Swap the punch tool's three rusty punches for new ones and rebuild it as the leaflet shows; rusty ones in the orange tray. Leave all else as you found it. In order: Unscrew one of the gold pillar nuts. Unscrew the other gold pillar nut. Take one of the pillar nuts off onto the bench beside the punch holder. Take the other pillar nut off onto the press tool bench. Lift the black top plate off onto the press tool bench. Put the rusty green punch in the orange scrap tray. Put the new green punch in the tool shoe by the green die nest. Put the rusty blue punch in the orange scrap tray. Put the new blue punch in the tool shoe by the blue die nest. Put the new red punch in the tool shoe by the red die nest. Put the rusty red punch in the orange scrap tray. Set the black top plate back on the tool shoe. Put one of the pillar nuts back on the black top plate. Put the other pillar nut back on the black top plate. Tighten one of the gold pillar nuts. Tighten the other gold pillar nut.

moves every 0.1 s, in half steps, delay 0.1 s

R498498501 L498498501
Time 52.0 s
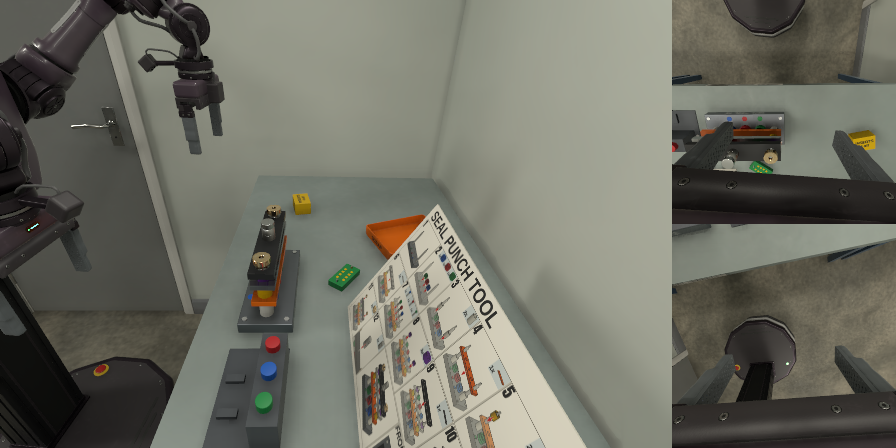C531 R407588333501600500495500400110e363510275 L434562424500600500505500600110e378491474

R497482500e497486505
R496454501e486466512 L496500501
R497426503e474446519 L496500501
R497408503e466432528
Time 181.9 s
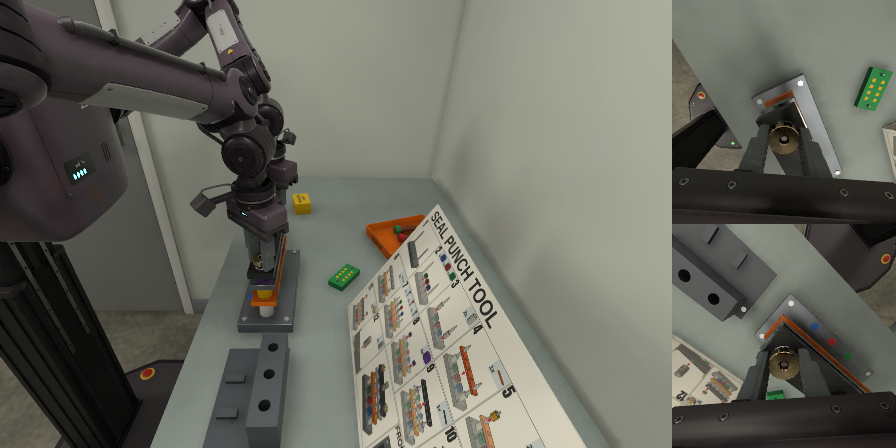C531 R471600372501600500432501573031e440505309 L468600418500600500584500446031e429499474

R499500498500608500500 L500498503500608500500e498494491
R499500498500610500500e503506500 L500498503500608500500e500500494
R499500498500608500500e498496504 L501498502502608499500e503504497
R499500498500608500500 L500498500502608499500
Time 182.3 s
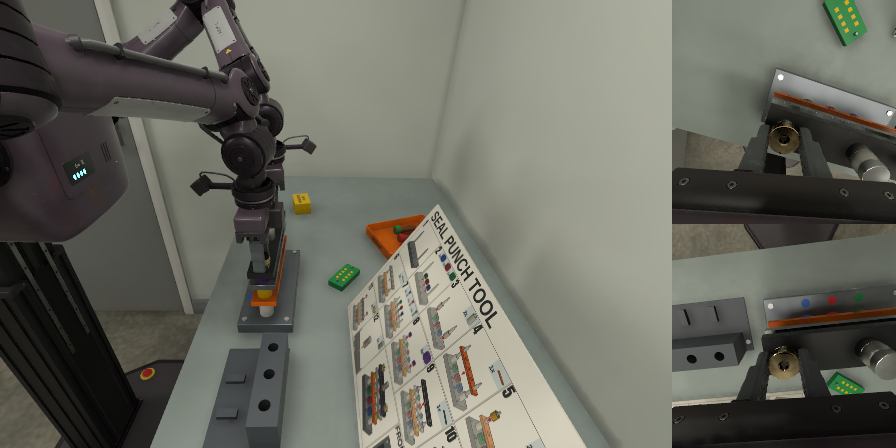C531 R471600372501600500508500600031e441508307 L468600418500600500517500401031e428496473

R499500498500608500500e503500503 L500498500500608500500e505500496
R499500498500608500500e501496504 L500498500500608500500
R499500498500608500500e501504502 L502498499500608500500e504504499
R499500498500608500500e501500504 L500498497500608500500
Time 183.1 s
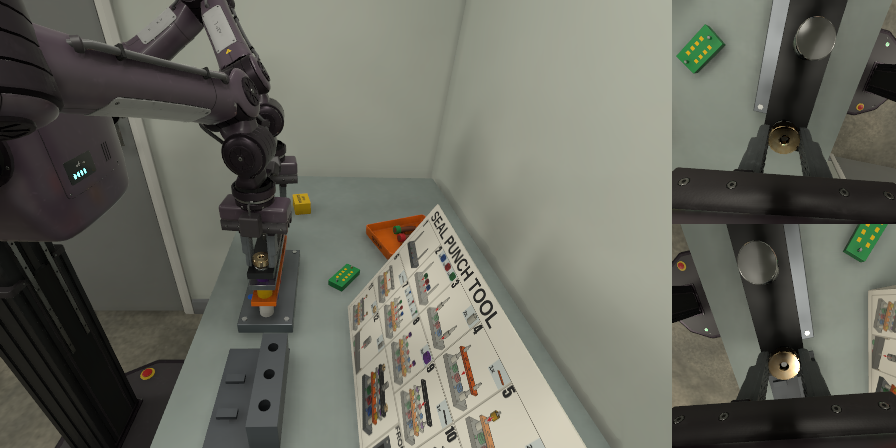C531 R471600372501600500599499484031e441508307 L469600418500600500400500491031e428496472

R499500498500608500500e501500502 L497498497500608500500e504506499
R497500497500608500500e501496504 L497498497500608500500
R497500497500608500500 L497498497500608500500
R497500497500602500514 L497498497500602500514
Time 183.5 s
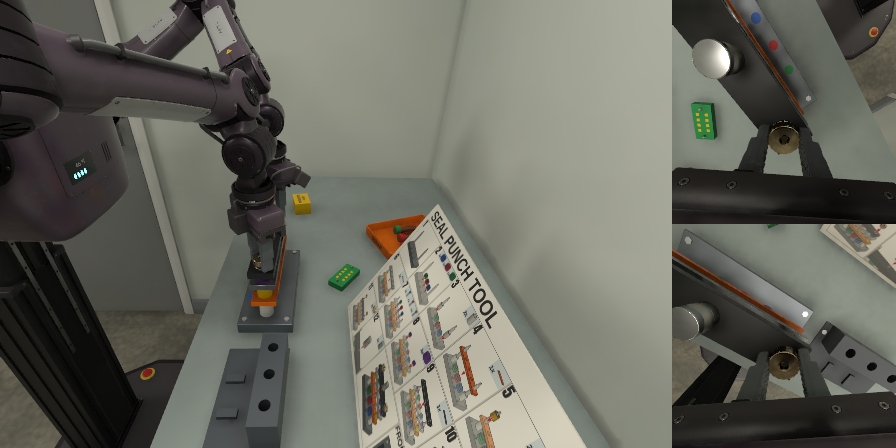C531 R471601372501600500555499416031e441508307 L469600418501600500426500567031e428496472

R497500497500568500509e506512500 L496498498500568500509
R499500498500532500500 L496498498500532500500
hold
R496498501500494500500 L496498498500494500500
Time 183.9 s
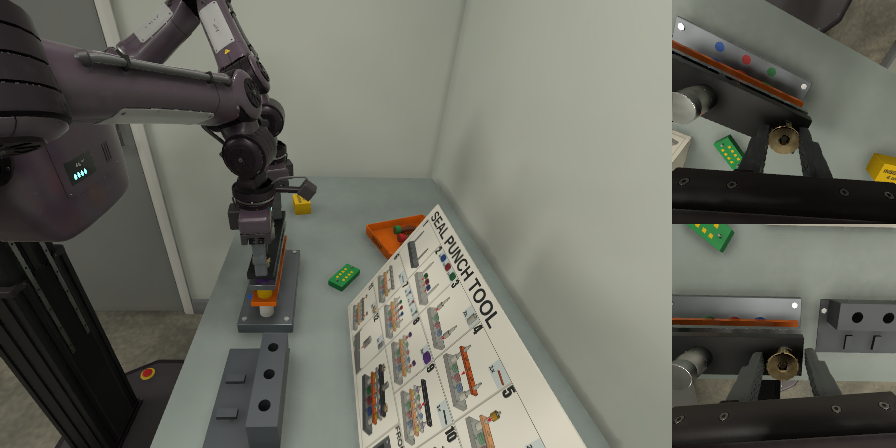C531 R471601372501600500514499401043e442511306 L469600418501600500461500592031e426493470

R496498501500454500500 L496498498500454500500
R497498500500412500500e495484507 L497498500500412500500
R498498501500394500500 L498500501500396500500
R498498501500392500500e493480511 L498500501500392500500
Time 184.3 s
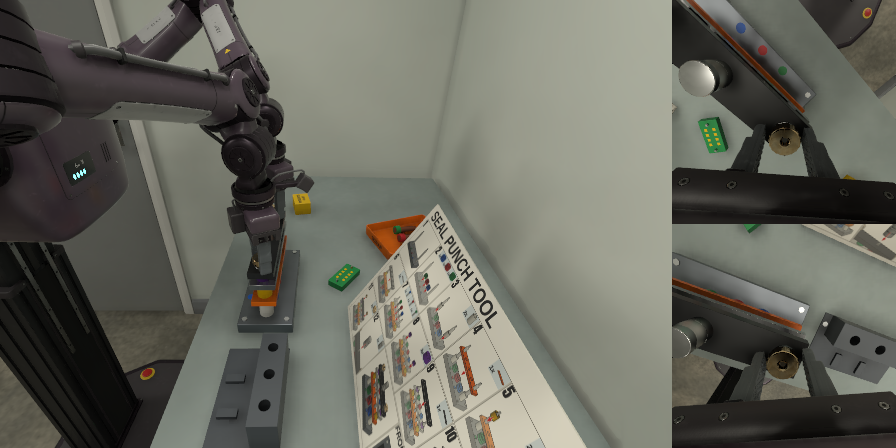C531 R471601372501600500564499423040e441508307 L469600418500600500419500559040e428496473

R497498500500392500500 L498500501500392500500
R497498500500392500500e493480511 L497498500500392500500
R497500500500392500500 L497498500500392500500
R497498500500392500500e492480512 L497498500502392499500
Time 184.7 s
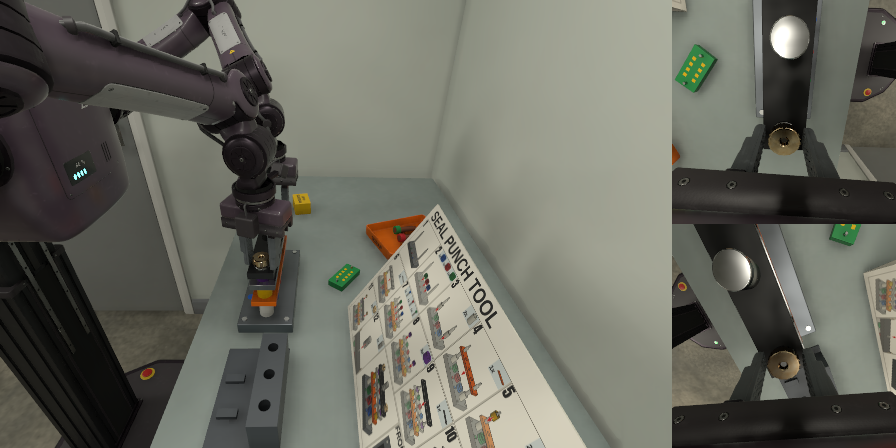C531 R471601372501600500599499485040e440505309 L469600418500600500400500490040e430501475

R497498500500392500500 L497500500502392499500
R497498500500394500500e489478515 L497500500499392498500e509520508
R497500500500392500500 L497498500499392498500
R497498500500392500500 L497498500500394500500
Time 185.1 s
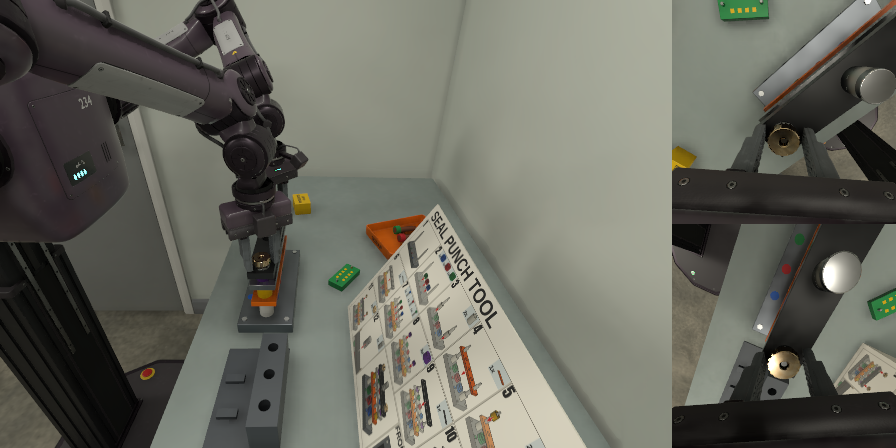C531 R471601372500600499578500563040e438500311 L469600418500600500441500420040e432505478

R499498498502392499500 L497500500500394500500
R499500498502394499500e498492507 L499500498500392500500e502500496
R497498500500394500500 L499498498500392500500
R497498500500392500500e504504505 L497496500502392499500e503502497
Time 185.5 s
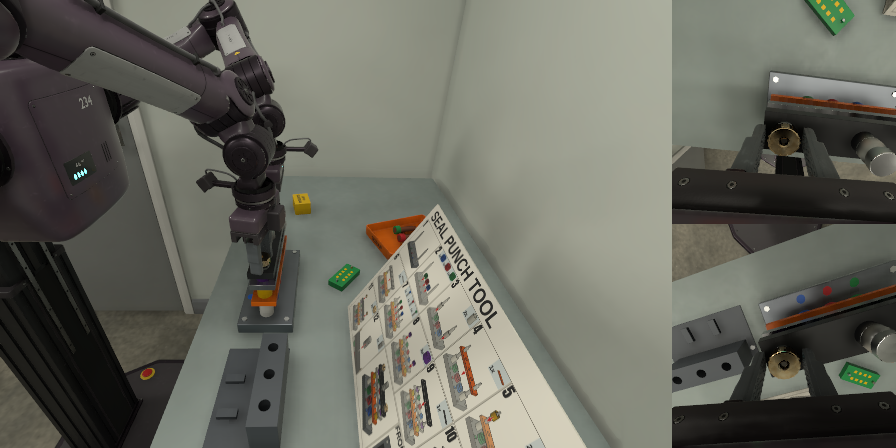C531 R471601372501600500497500600040e435496314 L469600418500600500528500404040e433508479

R498498501500390500500 L496500501500392500500e500496494
R497500500500392500500e504506499 L499498498500394500500
R497498500500392500500 L497498500500392500500e503502497
R499498498501394502500e504506499 L497500500500392500500e500498497
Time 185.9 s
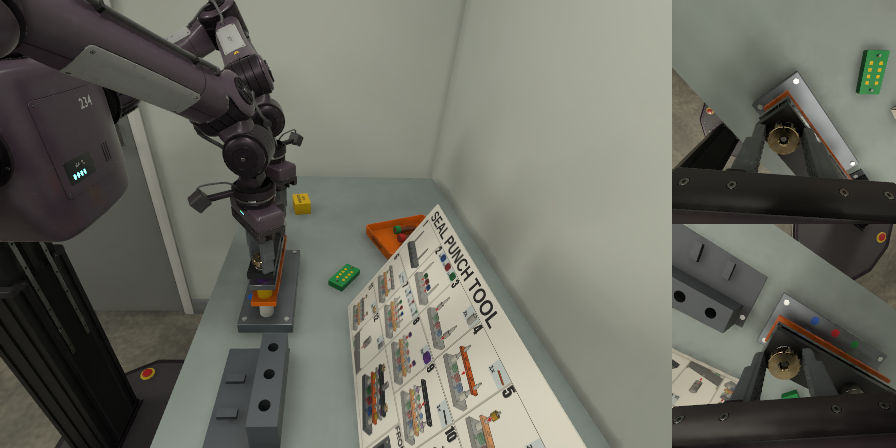C531 R471601372501600500431501572040e436496314 L469600418500600500585500447040e433508479

R497498500500394500500 L497498500500392500500
R497500500502392499500e504506499 L497500500500392500500e502500496
R498498501500392500500 L498500501500392500500e500496494
R497498500500392500500e504506502 L499498498500392500500e503502497
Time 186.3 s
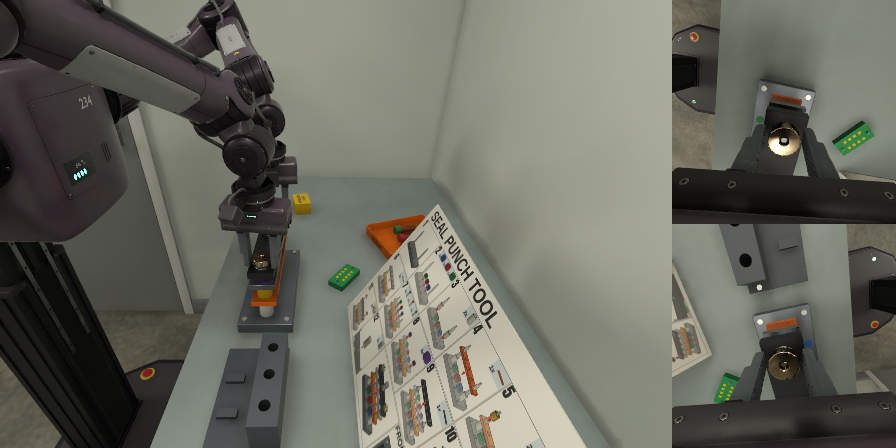C531 R471601372501600500400501498040e436496313 L469600418500600500596500527040e433508479

R497498500500392500500 L497498500500392500500e502500496
R499500498500392500500 L497498500500392500500
R497498500500392500500 L497498500500392500500e507514502
R497498500500398500460 L498500501500398500460
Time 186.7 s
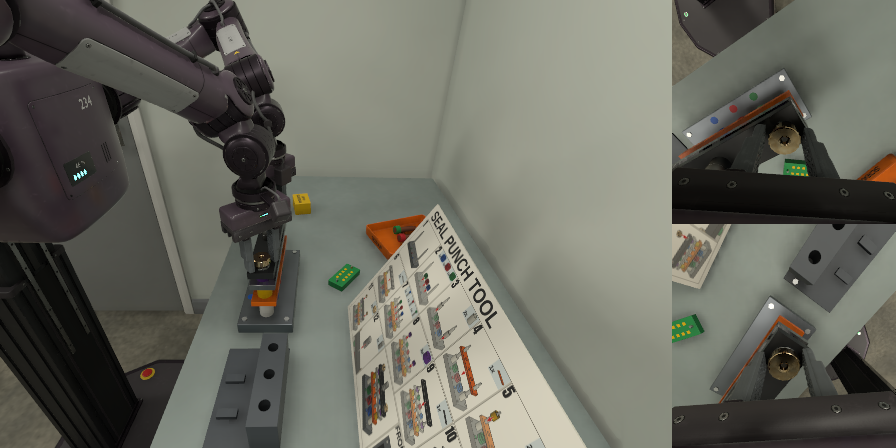C531 R471601372501600500442500418040e434493316 L469600418500600500536500593040e433509480

R497498500500432500500 L498500501502434499500
R497500500500470500500 L497500500500470500500
R499500498500490500500 L499498498500490500500
hold
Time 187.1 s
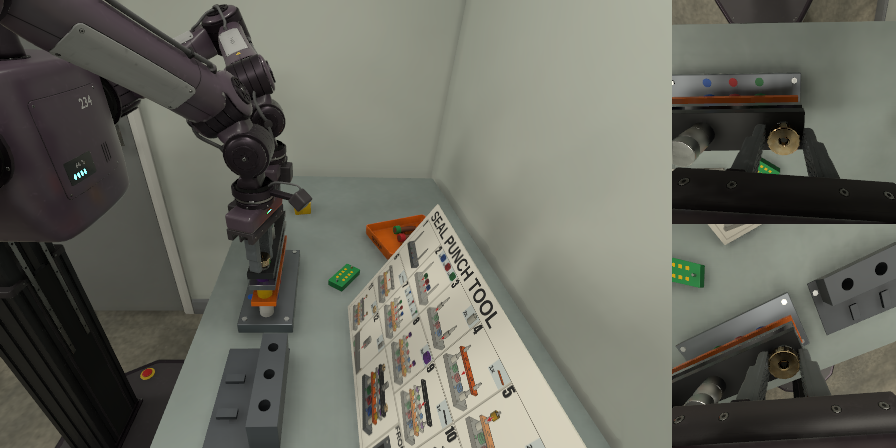C531 R471601372501600500471500404031e433491317 L469600418500600500504500600038e434511480

hold
hold
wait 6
R499500498500546500500 L499500498500546500500e499490493
R499500498500594500500 L499500498500592500500
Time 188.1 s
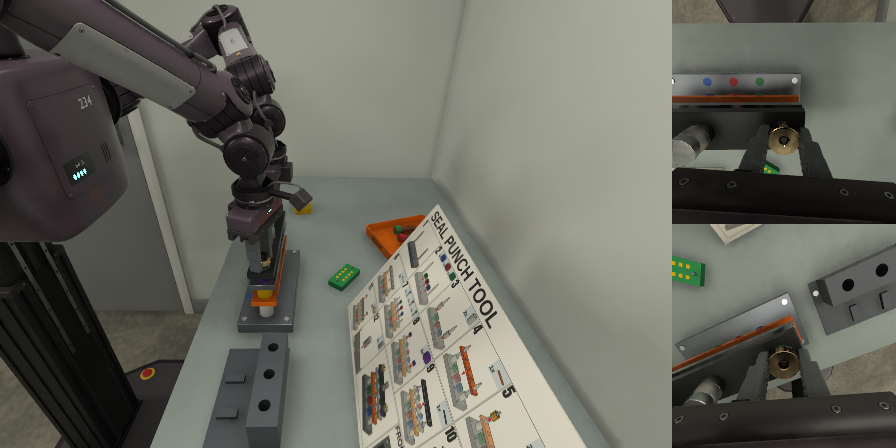C531 R471601372501600500472500404031e433491317 L469600418500600500504500600031e434511480

R499500498500608500500 L499500498500608500500
R499500498500608500500 L499500498500608500500e495480488
R499500498500610500500 L500500500500608500500
R499500498500610500500 L500500500500610500500e494480490
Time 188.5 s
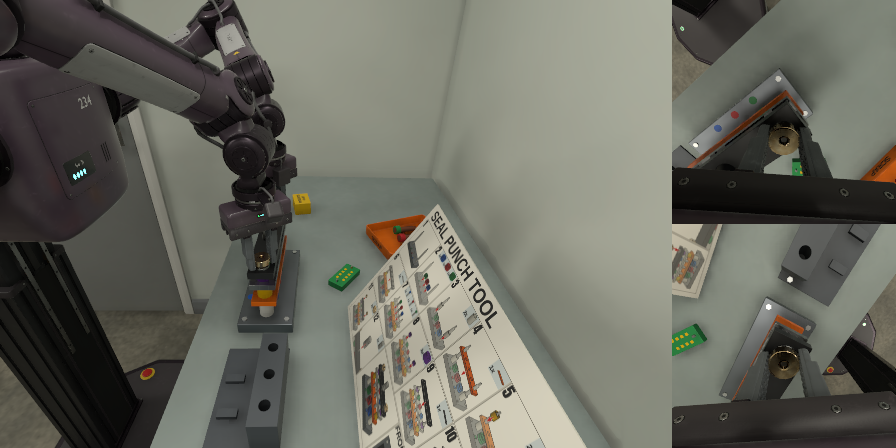C531 R471601372501600500413500450031e436496313 L469600418500600500572500569031e432507478

R499500498500610500500e512520490 L500500500500610500500
R499500498500608500500 L500500500500608500500
R499500498500608500500 L500500500500608500500
R499500498500608500500 L500500500500608500500e491478484
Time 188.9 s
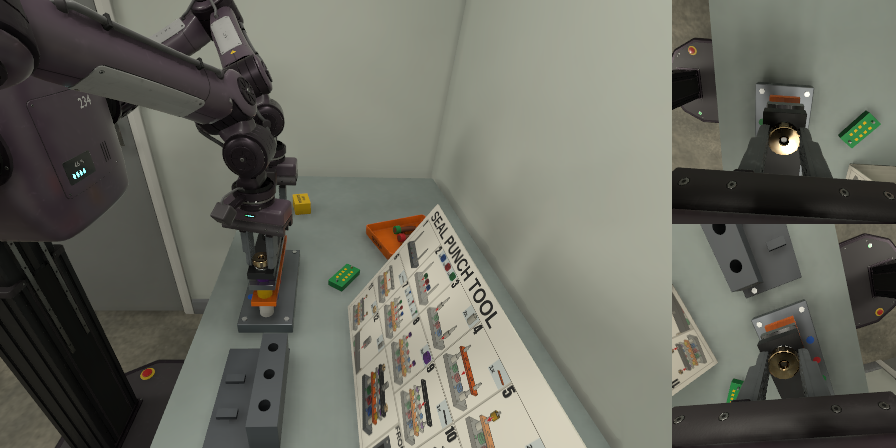C531 R471601372501600500405501531031e439501310 L469600418500600500600500493031e431503476

R497500497500610500500 L500500500500608500500
R497500497500610500500e509520495 L500500500500608500500
R497500497500610500500 L500500500500610500500
R496500498500610500500 L500500500502610499500e501494492
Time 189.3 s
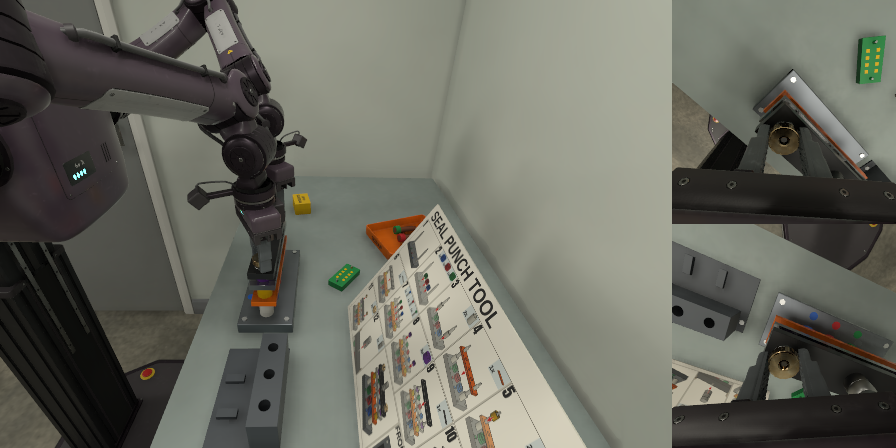C531 R471601372501600500459500591031e440506308 L468601418500600500562500422031e428498474

R497500500500610500500e504506502 L500500500502610499500
R497500500500610500500e501498504 L500500500500610500500e505504496
R497500500500608500500 L500500500500608500500
R497500500501608502500e503500503 L500500500500608500500e504506499
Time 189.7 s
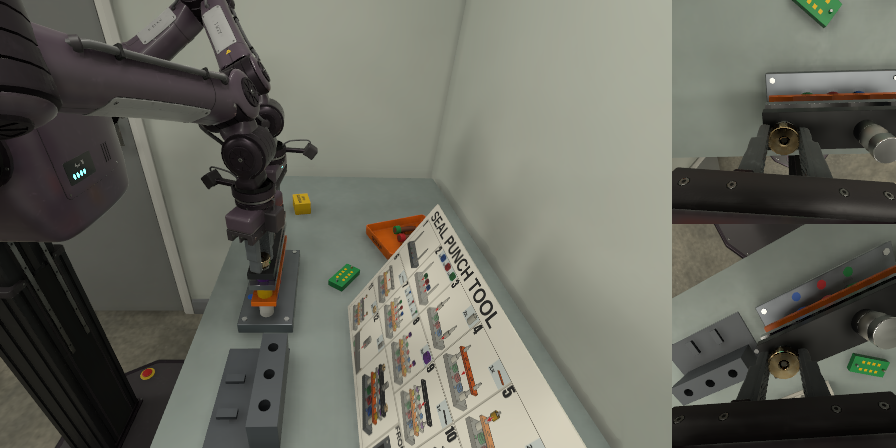C531 R471601372501600500541500591031e441508307 L468601418500600500483500401031e428496473

R497500500501610502500 L500500500500610500500
R497500500498610501500e504504502 L500500500500610500500e504506499
R497500500498610501500e501494507 L500500500500610500500
R497500500498610501500 L500500500500610500500e506506500
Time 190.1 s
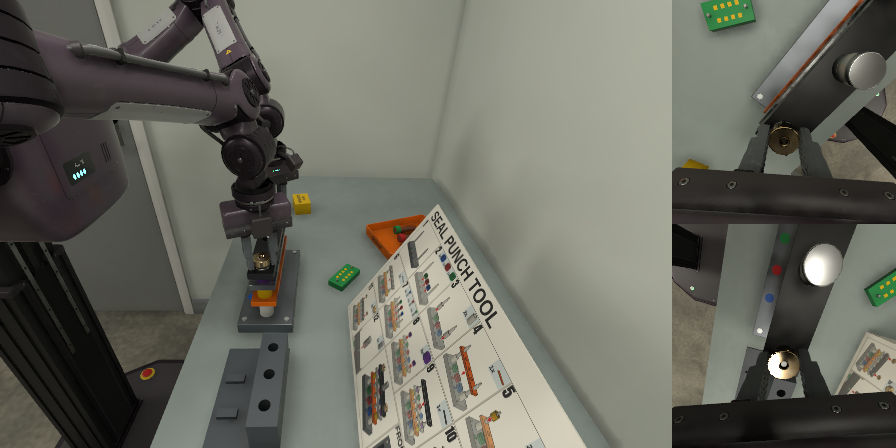C531 R471601372501600500595499532031e442509307 L469601418500600500416500446031e428496472

R497500500498610501500e503502503 L499500498500608500500
R497500500500612500500e500498503 L499500498500610500500e506506500
R499500498500612500500 L499500498500610500500
R499500498500612500500e501502502 L499500498500610500500
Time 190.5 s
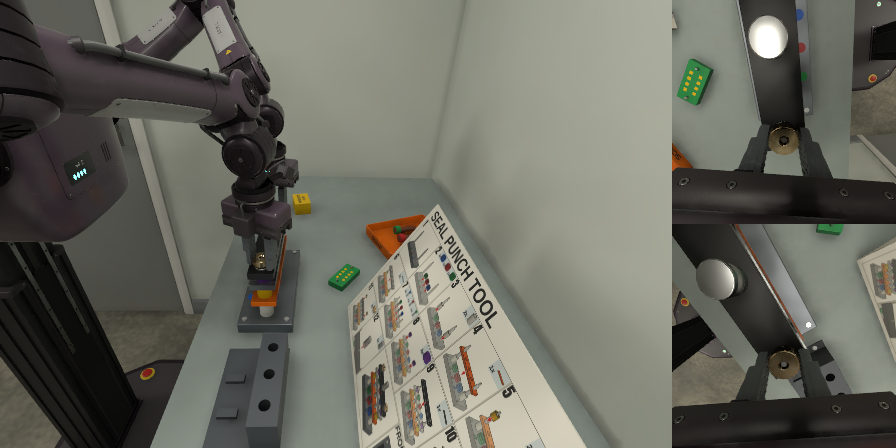C531 R471601372501600500587499451032e441508307 L469601418500600500403500526031e428497472

R499500498500612500500e500498503 L499500498500610500500
R499498498500604500500 L499500498500602500500
R500498500500566500500 L499500498500566500500
hold
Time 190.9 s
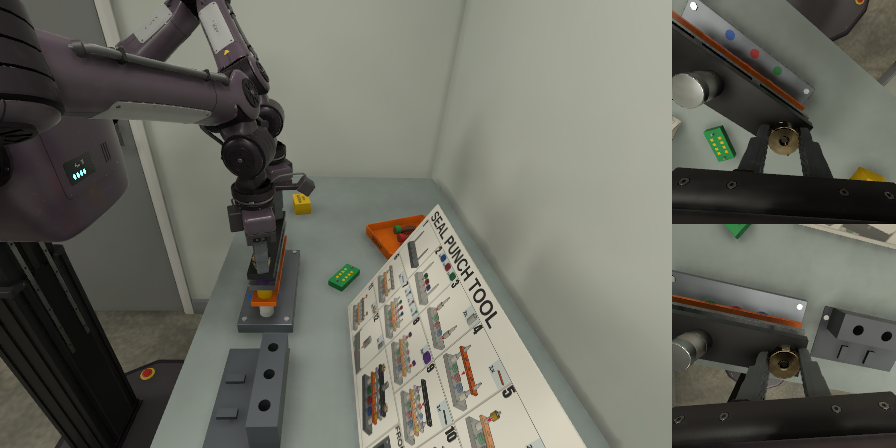C531 R471601372501600500525499403032e442510307 L469601418500600500452500587032e426493469

hold
L497498500500502500500
hold
R499500498500504500525 L499498498500502500525
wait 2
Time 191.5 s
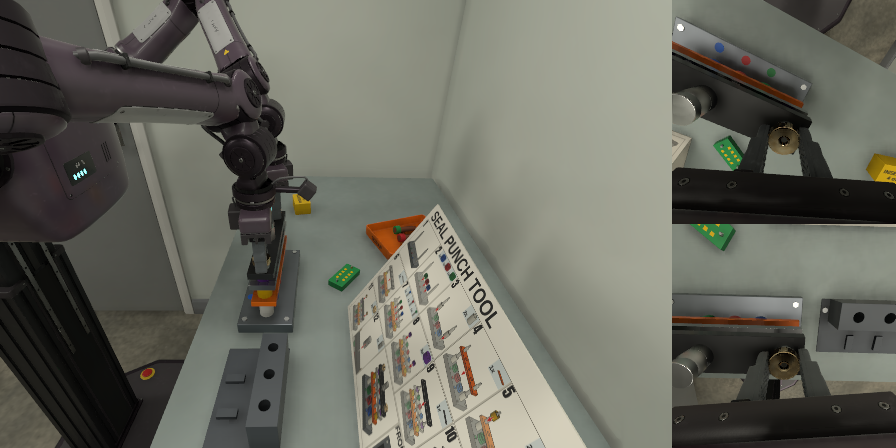C531 R471601372500600500516500401031e442510307 L469601418500600500461500592031e426492469

hold
L497500500
hold
R496492501 L496494501
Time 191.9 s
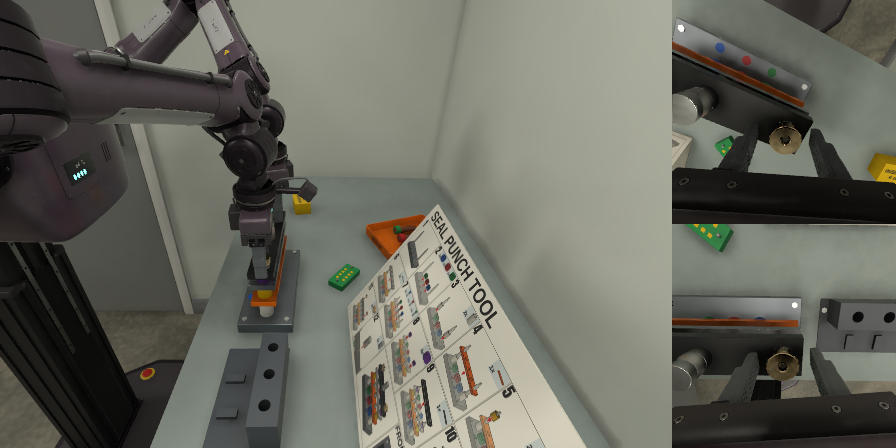C531 R471601371500600500514500401056e442511307 L469601418500600500461500592056e426492469

R496464501e487472503 L496466501
R493436495500498500500e473448502 L494436502
R481418477500494500500e457444484 L479418518500494500500
R468418459500490500500e443444467 L460416536500488500500
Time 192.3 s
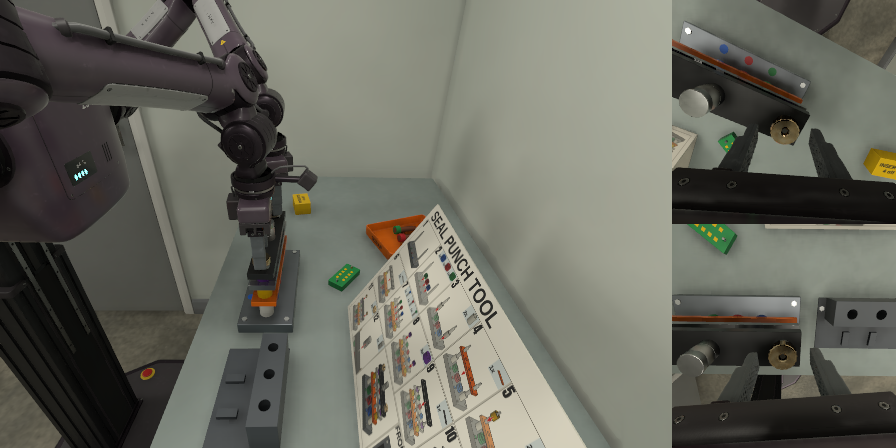C531 R471594371500600500515500401056e439504306 L469594418500600500461500592056e422489470

R464440454500488500500e447460461 L444432558500484500500e436490564
R465468456500490500500 L436454570500482500500e449520585
R470482458500490500500e465492462 L446472564501484502500e461530578
R471482456498488501500e457482468 L462482551501486502500
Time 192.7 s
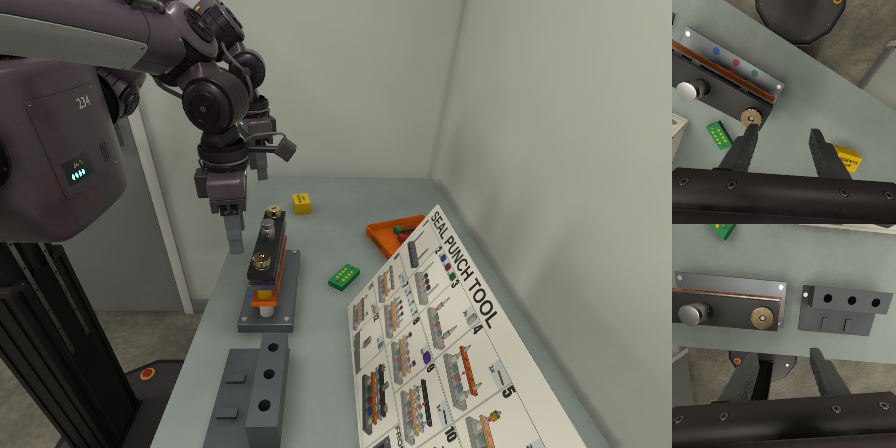C531 R463581362501600500522500403056e427496298 L458579429501600499451501587056e408487485

R468480453498488501500e454486468 L479490525
R468480456500490500500e460498465 L490496506
R480488470
hold
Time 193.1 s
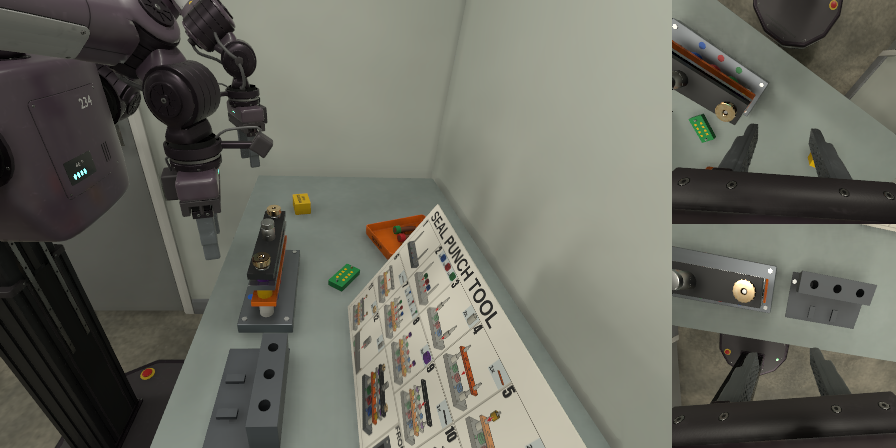C531 R457577353501600500531500405056e417494289 L453576436501600500446501584056e403490492

hold
hold
hold
hold
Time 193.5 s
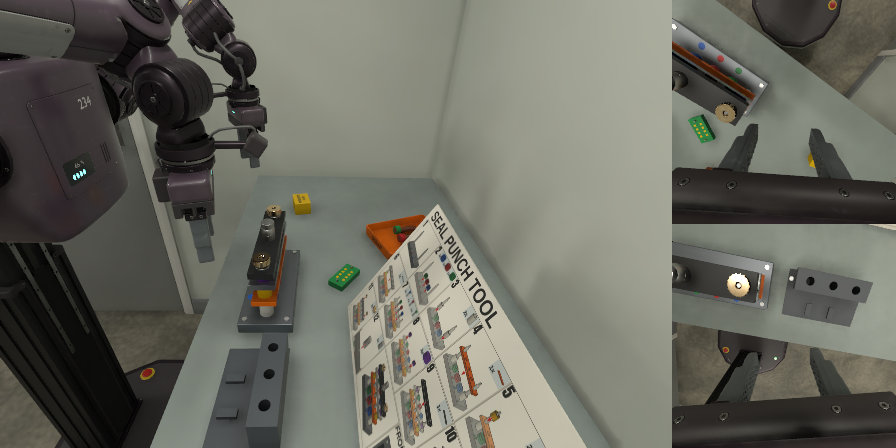C531 R457576351500600500531500405056e416494288 L453577436500600500446500584056e403490492

R494500500
L496498498
L497498500
hold
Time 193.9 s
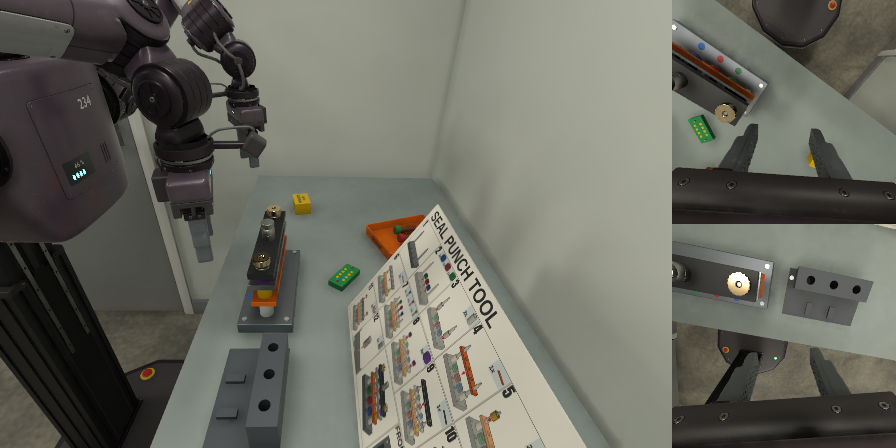C531 R456577351500600500531500405056e416494288 L452576436500600500446500584056e403490492

hold
hold
hold
hold
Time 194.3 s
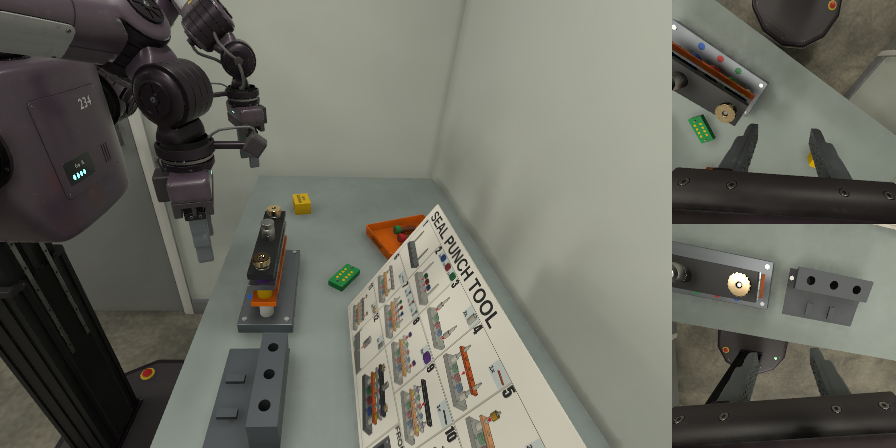C531 R456577351500600500531500405056e416494288 L453576436500600500446500584056e403490492

hold
hold
hold
hold
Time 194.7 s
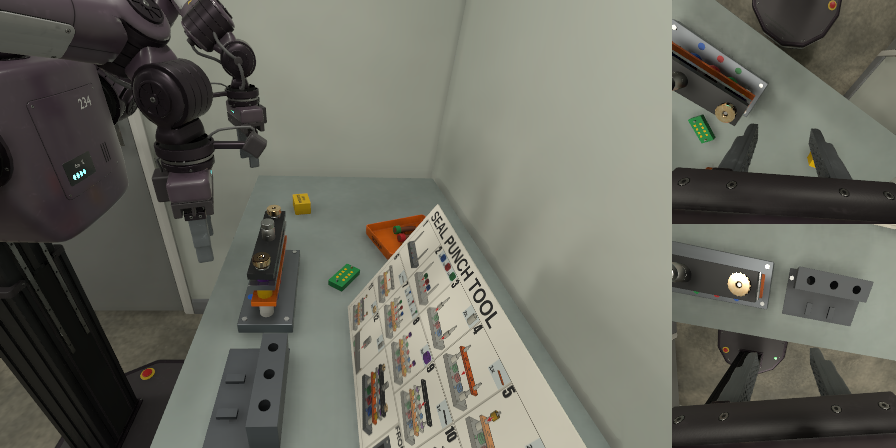C531 R456577351500600500531500405056e416494288 L453576436500600500446500584056e403490492

done
